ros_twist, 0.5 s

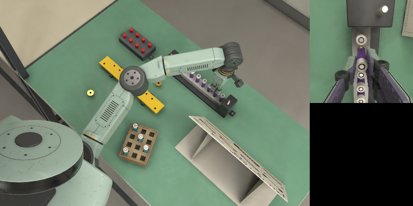R 817 -265 104, -1 0 -100, -98 21 1, 16. Base. Camera 76 -358 1367, 38 20 -90, 52 -85 3

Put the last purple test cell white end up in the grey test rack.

twist: {linear: {x: 0.001, y: -0.001, z: -0.051}, angular: {x: 0.00, y: 0.00, z: 0.00}}
gripper: {position: 0.011}
cmd_vel: {linear: {x: 0.000, y: 0.000}, angular: {z: 0.000}}
